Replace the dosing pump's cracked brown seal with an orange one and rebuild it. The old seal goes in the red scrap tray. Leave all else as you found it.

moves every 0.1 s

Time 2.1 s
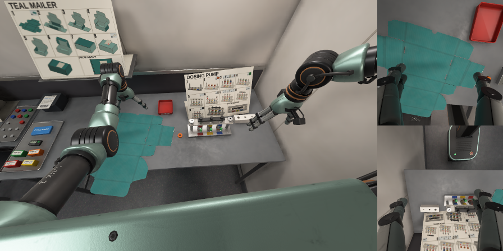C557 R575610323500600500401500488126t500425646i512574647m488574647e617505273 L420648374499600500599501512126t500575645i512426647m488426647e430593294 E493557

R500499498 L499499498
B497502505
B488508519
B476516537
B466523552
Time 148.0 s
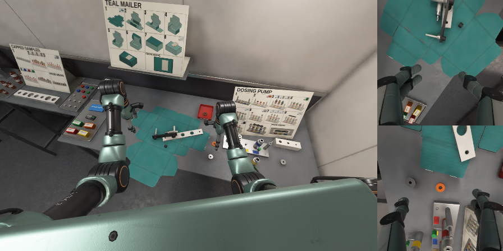C557 R538675345500600497511503599126t500427647i512572648m488572647e549624267 L427650350500600501523501403072t500545646i512456647m488456647e436614274 E493557

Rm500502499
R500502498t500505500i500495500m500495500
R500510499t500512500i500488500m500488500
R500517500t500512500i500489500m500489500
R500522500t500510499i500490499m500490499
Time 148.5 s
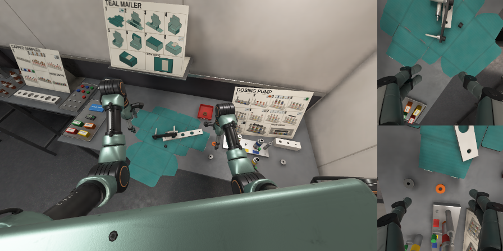C557 R538678345500600496511504599113t500434646i512565647m488565647e549624268 L427649350500600501523501403072t500545646i512456647m488456647e436614274 E493557

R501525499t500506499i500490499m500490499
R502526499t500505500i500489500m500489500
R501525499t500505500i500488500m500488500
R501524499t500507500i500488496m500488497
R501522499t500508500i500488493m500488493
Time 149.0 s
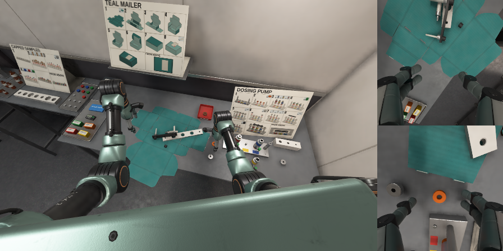C557 R538694345500600496511504599084t500445646i512546646m488547646e550624268 L427649350500600501523501403072t500545646i512456647m488456647e436614274 E493557

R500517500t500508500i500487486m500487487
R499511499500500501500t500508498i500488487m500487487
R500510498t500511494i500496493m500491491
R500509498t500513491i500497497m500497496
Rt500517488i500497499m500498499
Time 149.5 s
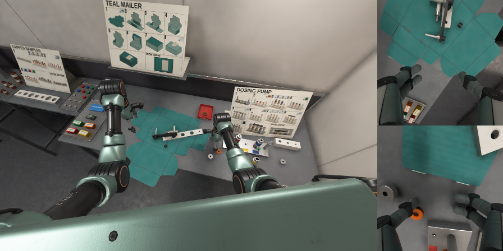C557 R539698346499600494510506599061t500452640i512531632m488529631e550623272 L427649350500600502523502403072t500545646i512456647m488456647e436614275 E493557

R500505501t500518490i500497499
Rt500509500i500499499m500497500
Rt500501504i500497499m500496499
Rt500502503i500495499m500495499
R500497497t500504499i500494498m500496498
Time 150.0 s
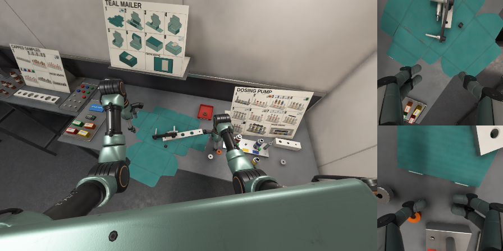C557 R538699346499600496511504599040t500468634i512527630m488525630e550623271 L427649350500600502523502403072t500545646i512456647m488456647e436614274 E493557

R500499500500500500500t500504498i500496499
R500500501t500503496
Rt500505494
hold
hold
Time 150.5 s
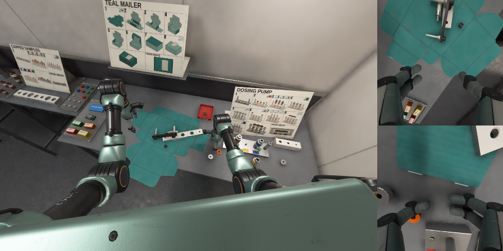C557 R538699345499600496511504599030t500475628i512523629m488523629e550623270 L427649350500600501523501403072t500545646i512456647m488456647e436614274 E493557

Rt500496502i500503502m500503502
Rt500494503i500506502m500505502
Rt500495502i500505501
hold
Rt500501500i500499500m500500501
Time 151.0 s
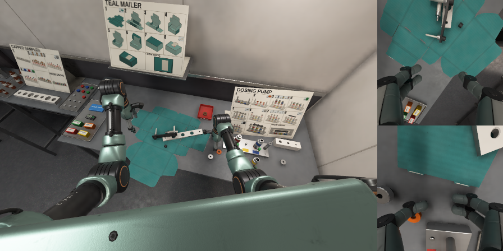C557 R538699346499600496511504599040t500471629i512528631m488528630e550623270 L427649350500600501523501403072t500545646i512456647m488456647e436614274 E493557

R500492499t500497500i500503500m500504500
R500482499
R502479493500493500500
R505482485500482500500m500501500
R508488479500474500500
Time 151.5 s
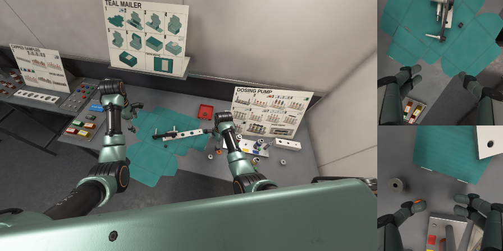C557 R539692343500600496498504600046t500468629i512531631m488531631e551625265 L427649350500600501523501403072t500545646i512456647m488456647e436614274 E493557

R510495477500471500500
R509498477500472500500
R507498481500476500500
R505498486500482499500
R503499491500489499500
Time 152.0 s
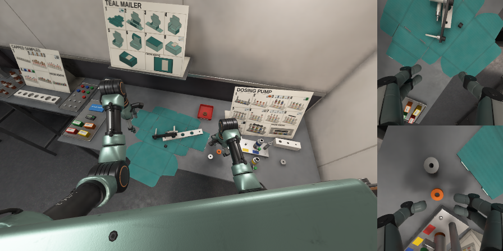C557 R543690333501600497455503589046t500468629i512531631m488531631e553627255 L427649350500600501523501403072t500545646i512456647m488456647e436614274 E493557

R501499494500494500500
R501498497500497500500
R501499498500498500500
hold
hold
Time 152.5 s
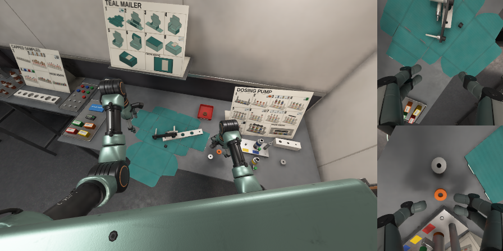C557 R544690331502600497447504585046t500468629i512531631m488531631e553628253 L427649350500600501523501403072t500545646i512456647m488456647e436614274 E493557

hold
hold
R500511499t500503500i500498500m500497500
R501522500t500501500m500498499
R501521500500501500500t500502500m500498500
R500516500
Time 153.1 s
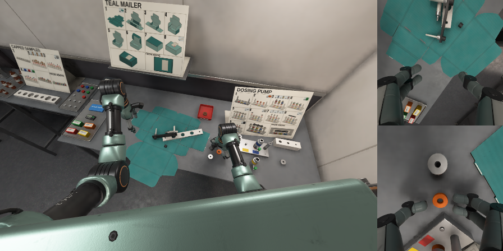C557 R544698331502600496448504585042t500469629i512529631m488529630e553628254 L427649350500600501523501403072t500545646i512456647m488456647e436614274 E493557

R500508500
R500502500
R500500499
hold
hold
hold
hold
Ri500499500
R501500499
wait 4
R500501499
R500502499
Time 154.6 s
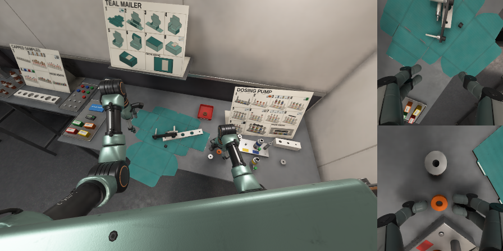C557 R544700332502600497448504585041t500470629i512528630m488528630e554627255 L427649350500600501523501403072t500545646i512456647m488456647e436614274 E493557

R500499499i500500501m500500501
hold
hold
Ri500501500
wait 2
Rt500505500i500495500m500495500
Ri500495500
Rt500505500i500495500m500495500
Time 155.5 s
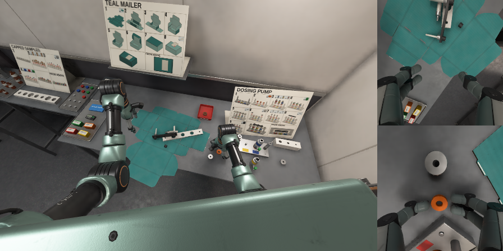C557 R544700332502600497448504585034t500474630i512525631m488525631e553627255 L427649350500600501523501403072t500545646i512456647m488456647e436614274 E493557

R501499499t500503500i500495500m500495500
Ri500495500m500495500
Rt500502500i500495500m500495500
R500499499t500503500i500495500m500495500
Rt500504500i500495500m500495500
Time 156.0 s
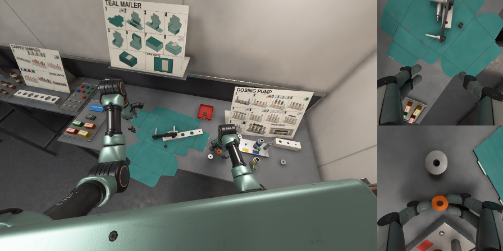C557 R544700331502600497448504585023t500477630i512518631m488518631e554627255 L427649350500600501523501403072t500545646i512456647m488456647e436614274 E493557

Rt500499500i500501500m500495500
R500500499t500500499i500499499m500500499
Rt500503498i500497499m500498499
Rt500505497i500496498m500498498
R500500499t500505498
Ri500496499m500496499
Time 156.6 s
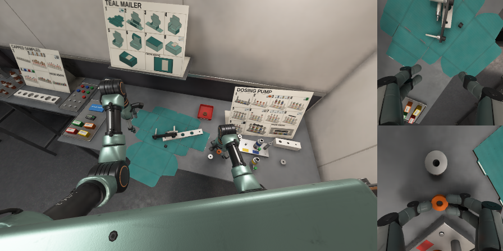C557 R544700332502600497448504585022t500478629i512518630m488517630e553627255 L427649350500600501523501403072t500545646i512456647m488456647e436614274 E493557

R500500499
hold
Rt500505499i500495499
Rt500506498i500495498m500496498
R500501498m500495498
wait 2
R500488499
R500476498
R500467499t500505499m500496498
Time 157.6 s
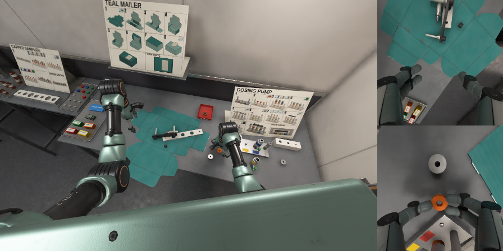C557 R544695331502600497448504585021t500478629i512518631m488516631e553628254 L427649350500600501523501403072t500545646i512456647m488456647e436614274 E493557

R500462499t500506498m500495497
R501459499500501500500i500494497
R503459499499504500500
R510456501499509500500
R520459505500511500500
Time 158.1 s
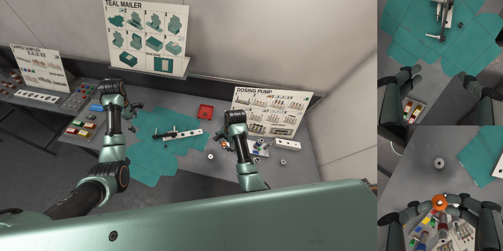C557 R546673332502600497454504588021t500478630i512518631m488516631e555628255 L427649350500600501523501403072t500545646i512456647m488456647e436614274 E493557

R537473510500510500500
R551490512499508500500
R557498513499506500500t500505498i500495498
R556500513500505500500t500504499i500496498m500496498
R547499511500504500500
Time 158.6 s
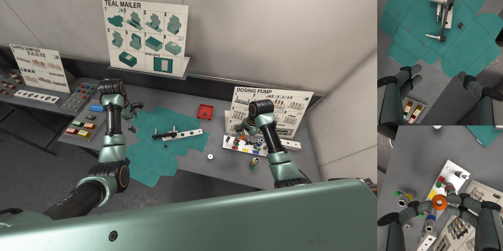C557 R574667339501600496468504594022t500478630i512518631m488516631e582622262 L427649350500600501523501403072t500545646i512456647m488456647e435614274 E493557

R538497509500504500500
R527497506
R516498503501501500500
R508499501
R502500500
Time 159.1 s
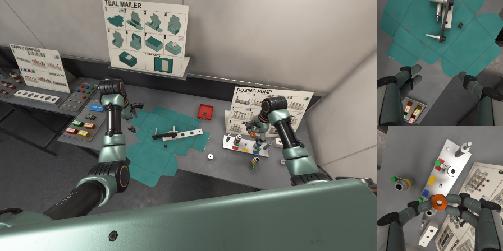C557 R585666342501600496470504595022t500478630i512517631m488516631e594616265 L427649350500600501523501403072t500545646i512456647m488456647e436614274 E493557

hold
hold
hold
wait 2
R499498498
hold
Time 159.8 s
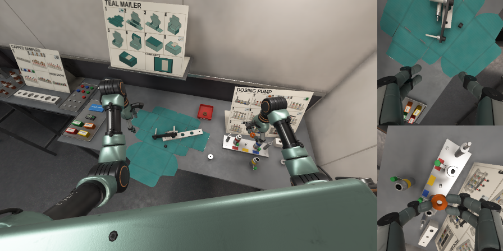C557 R585666342501600496470504595022t500478630i512517631m488516631e593616265 L427649350500600501523501403072t500545646i512456647m488456647e436614274 E493557

hold
hold
R500508498
R500518498
R499528498
R499534499
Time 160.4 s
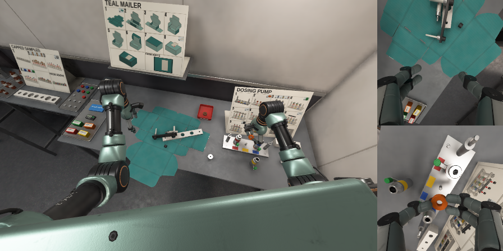C557 R585674342501600496470504595022t500478630i512517631m488516631e591618264 L427649350500600501523501403072t500545646i512456647m488456647e436614274 E493557

R499533500
R499530500t500505498i500495498
R499520499t500506497m500495497
R500512498
R500505498t500504498i500496498m500496498
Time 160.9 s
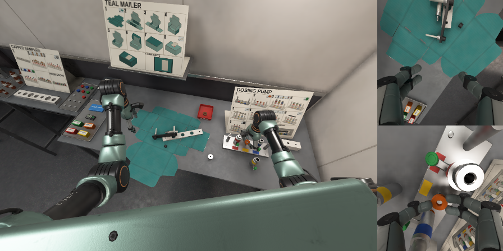C557 R585688342501600496470504595021t500478630i512517631m488516631e586620264 L427649350500600501523501403072t500545646i512456647m488456647e436614274 E493557

R500501498
R500500498
hold
hold
hold
R499500499
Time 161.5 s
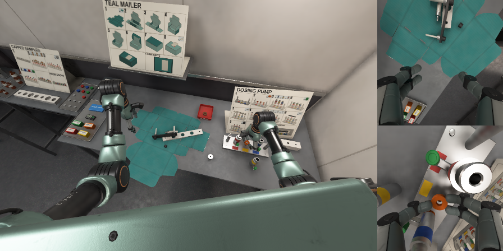C557 R585689342501600496470504595022t500478630i512517631m488516631e586620264 L427649350500600501523501403072t500545646i512456647m488456647e436614274 E493557

R499502499
R499503499
R500503499
R500503499
R500504499
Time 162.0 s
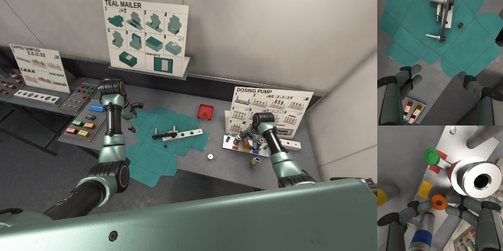C557 R585691342501600496470504595022t500478630i512517631m488516630e585620264 L427649350500600501523501403072t500545646i512456647m488456647e436614274 E493557

R499504499
R499504499500501500500
R499504499
R499504499
R499504499
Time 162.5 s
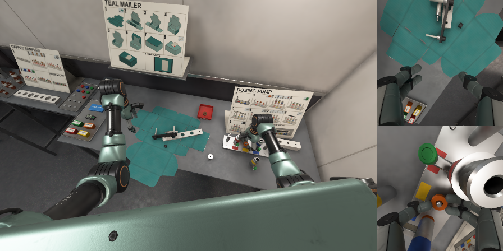C557 R585694342501600496471504596022t500478630i512517631m488516630e584620265 L427649350500600501523501403072t500545646i512456647m488456647e436614274 E493557

R499504499
R499502499
hold
hold
R500500499t500502499i500498499m500498499
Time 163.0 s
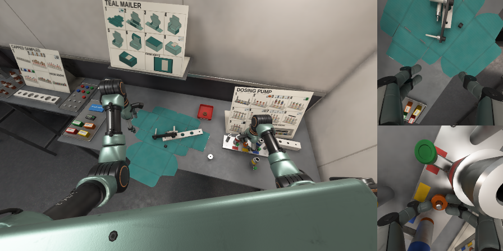C557 R585695342501600496471504596022t500478630i512517631m488516630e584620265 L427649350500600501523501403072t500545646i512456647m488456647e436614274 E493557

R500501498t500501500i500499500m500499500
R500500499t500498500i500502500m500502500
R500497499t500497500i500503500m500503500
R500490499t500495500i500504500m500504500
R500483499t500492501i500509500m500510500
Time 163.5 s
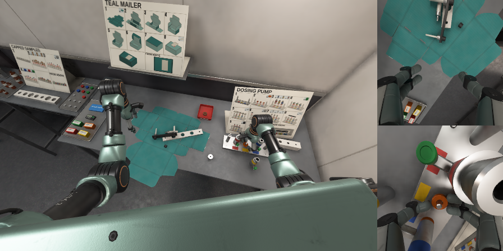C557 R585694342501600496471504596027t500475630i512520631m488519631e584620265 L427649350500600501523501403072t500545646i512456647m488456647e436614274 E493557

R500475499i500509500m500510500
R500468499t500497500m500508500
R500458498
R500453495
R502461483500502500500
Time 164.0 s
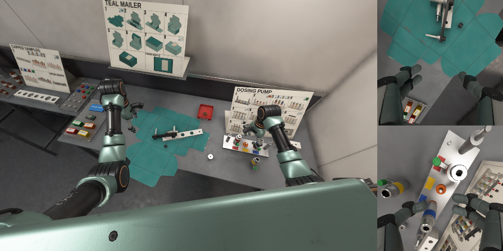C557 R585675341501600497471503596042t500470630i512529631m488529631e591618263 L427649350500600501523501403072t500545646i512456647m488456647e436614274 E493557

R505473468501503500500
R507488456501504500500
R509498451501506501500
R509502457501505501500
R507501465501504501500
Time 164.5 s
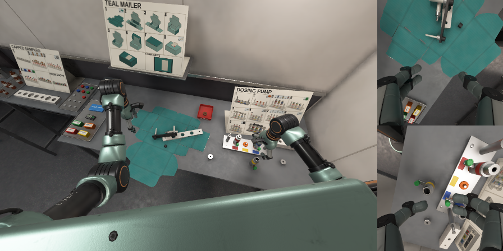C557 R589668320501600499479501598042t500470630i512529631m488529631e612606244 L427649350500600501523501403072t500545646i512456647m488456647e436614274 E493557

R504500476501503501500
R501500485
hold
R499499497
hold
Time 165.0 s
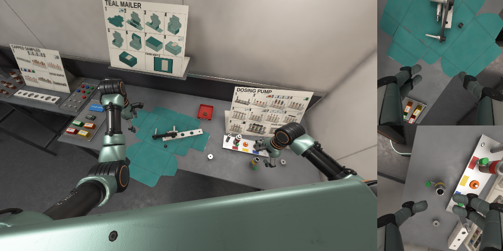C557 R590669313500600500482500598042t500470630i512529631m488529631e620597239 L427649350500600501523501403072t500545646i512456647m488456647e436614274 E493557

hold
hold
Rt500495505i500506505m500506505
Rt500482515i500519514m500519514
Rt500468516i500535515m500535515
Rt500463510i500537510m500537510
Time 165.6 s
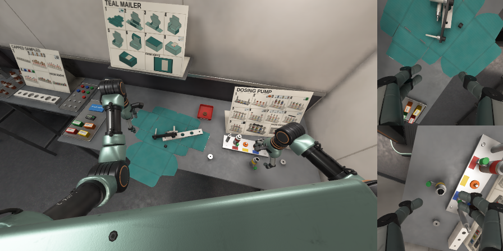C557 R590669313500600500481500598079t500452644i512548644m488548644e620597240 L427649350500600501523501403072t500545646i512456647m488456647e436614274 E493557

Rt500474502
Rt500486498i500511499m500512499
Ri500503499
Rm500501500
R500500499t500505500i500496500m500496500
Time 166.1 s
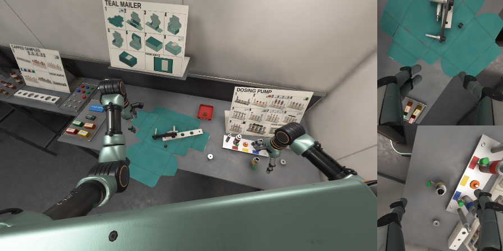C557 R590669313500600500481500598126t500425645i512574647m488574646e620597240 L427649350500600501523501403072t500545646i512456647m488456647e436614274 E493557

R500509499t500513500i500488500m500488500
R500519499t500513500i500488500m500488500
R499526498t500510500i500489500m500489500
R500530498t500506500i500489500m500489500
R500523498t500505500i500489500m500489500
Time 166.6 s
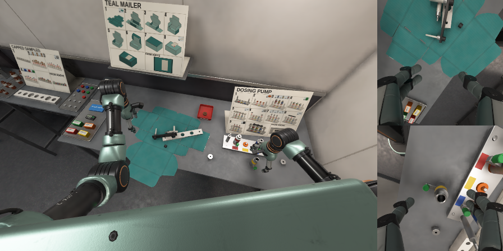C557 R591680313500600500481500598100t500441646i512557647m488558647e611606237 L427649350500600501523501403072t500545646i512456647m488456647e436614274 E493557

R500512498t500505500i500489500m500489500
R500505499t500506500i500489500m500489500
R499502499500501500500t500507500i500489500m500489500
Rt500508500i500489500m500489500
Rt500509500i500488500m500488500
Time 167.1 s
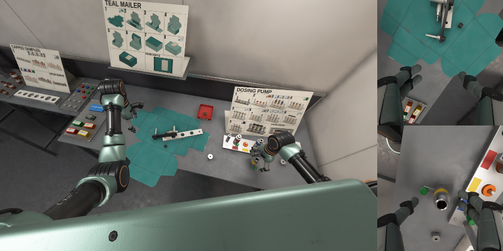C557 R591684313500600500482500598074t500450646i512541647m488541647e608609236 L427649350500600501523501403072t500545646i512456647m488456647e436614274 E493557

Rt500509500i500488500m500488500
Rt500509500i500495500m500495500
Rt500509500i500495500m500495500
Rt500512500
Rt500502499i500496499m500496499
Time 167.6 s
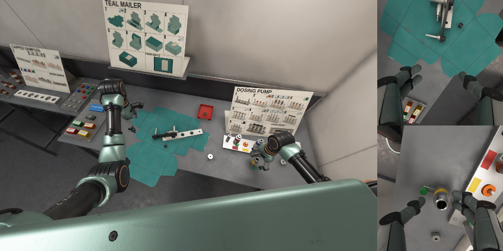C557 R591684313500600500482500598051t500462646i512531647m488531647e608609236 L427649350500600501523501403072t500545646i512456647m488456647e436614274 E493557

Rt500502500i500499500m500499500
Rt500505500i500494500m500495500
R499500499t500505500i500495500m500495500
Rt500505500i500495500m500495500
Rt500505500i500494500m500495500
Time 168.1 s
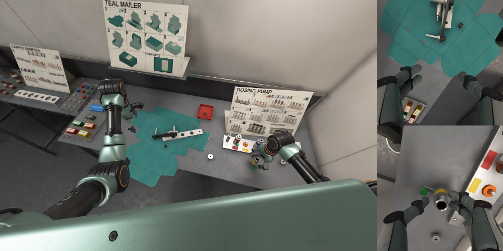C557 R591684313500600500482500598036t500471646i512524647m488524647e608609236 L427649350500600501523501403072t500545646i512456647m488456647e436614274 E493557

Rt500505500m500495500
Rt500505500i500499500m500495500
Rt500505500m500495500
Rt500505500m500495500
Rt500505500m500499500
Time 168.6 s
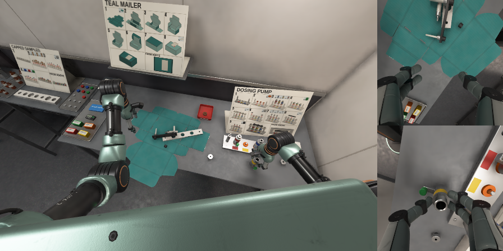C557 R591684313500600500482500598026t500478646i512523647m488519647e608609236 L427649350500600501523501403072t500545646i512456647m488456647e436614274 E493557

Rt500501499i500498499m500498499
Rt500508497i500491497m500492497
R500496499t500514495i500486496m500486495
R500487499t500513495i500488497m500488496
R498477503t500515495i500489497m500488496
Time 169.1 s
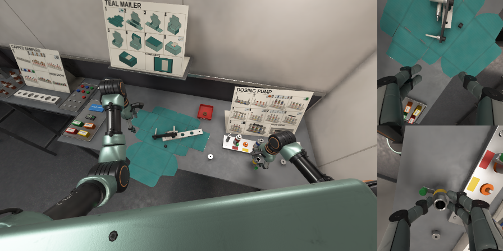C557 R591683313500600500482500598023t500479645i512520646m488517646e609608236 L427649350500600501523501403072t500545646i512456647m488456647e436614274 E493557

R493467511500501500500t500517494i500488496m500487496
R489467523500501501500t500518493i500486495m500486495
R485479536500501502500
R484492543
R491497543
